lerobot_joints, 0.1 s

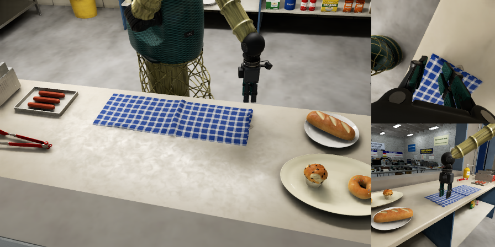R joints 141 -13 0 87 12 -54 124, 828 -88 87, 0 0 -100, 84 -54 0, 37. Torso joints 549. Camera 1691 -840 940, -67 35 -66, 51 86 -6
{"j1.pos": 141.2, "j2.pos": -12.8, "j3.pos": 0.5, "j4.pos": 86.6, "j5.pos": 11.9, "j6.pos": -54.3, "j7.pos": 124.1, "grip.pos": 33, "t1.pos": 548.9}

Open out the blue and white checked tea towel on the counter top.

{"j1.pos": 140.7, "j2.pos": -13.5, "j3.pos": -0.3, "j4.pos": 87.7, "j5.pos": 13.2, "j6.pos": -52.9, "j7.pos": 132.5, "grip.pos": 33, "t1.pos": 548.3}
